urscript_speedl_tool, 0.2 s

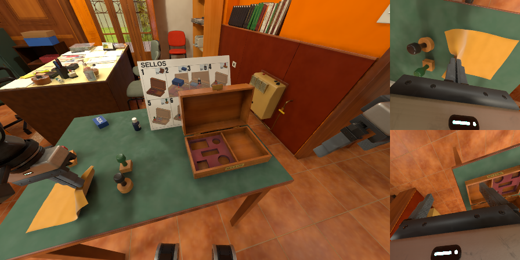R 335 227 185, -4 98 20, -99 0 -16, 110. L -329 355 164, 21 98 4, -96 21 -20, 2. Base. Camera 428, 0 68 73, 100 0 0

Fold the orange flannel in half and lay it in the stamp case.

speedl(in_tool([0.000, 0.000, 0.000, 0.00, 0.00, 0.00]), a=5) # right
rq_move(0) # right
speedl(in_tool([0.007, 0.054, -0.018, 0.23, 0.01, 0.00]), a=5) # left
rq_move(255) # left
set_base([0.000, 0.000, 0.00])
